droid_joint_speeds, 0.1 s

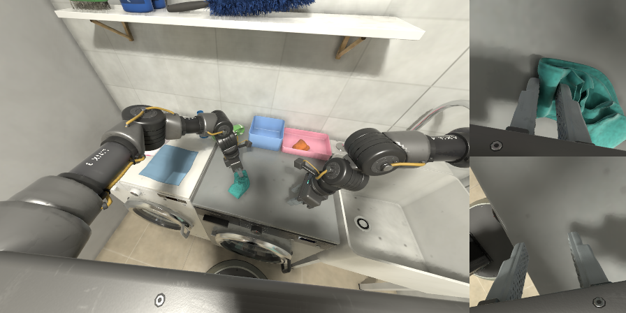R joints 93 43 -107 137 -60 -18 114, 397 -181 426, 15 31 -94, 90 -43 0, 44. L joints 80 8 -105 69 -58 9 81, 554 19 320, -9 -30 -95, -94 -29 18, 19. Torso joints 806. Base. Head 5 50. Camera 127 7 948, 64 6 -77, 9 -100 0

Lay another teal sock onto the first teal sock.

[0.00, 0.00, 0.00, 0.00, 0.00, 0.00, 0.00, 0.60, 0.00, -0.01, 0.00, -0.02, 0.00, 0.01, 0.00, 0.85, 0.000, 0.000, 0.000, 0.00, 0.00, 0.00]
